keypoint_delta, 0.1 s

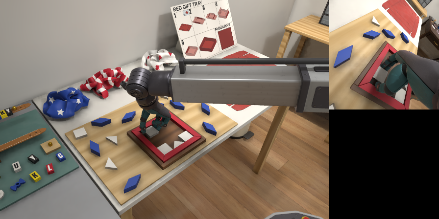R -20 651 677, -20 97 -17, 74 26 63, 45, tips 15 17 122, 24 77 123, 6 77 123, -8 29 71, -17 31 63. Base. Camera 1492, 3 64 77, 100 -4 0

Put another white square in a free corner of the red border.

R490500493497499497504501503t500500500i500501500r499501504l500501503 B500500500
